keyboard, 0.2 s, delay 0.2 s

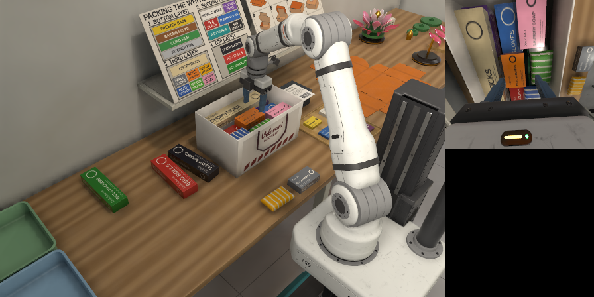R 112 795 1168, -1 100 -1, 68 0 -74, 65. Base. Camera 986, 0 65 76, 100 0 0

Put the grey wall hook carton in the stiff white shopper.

> d30 r1 s35 z7
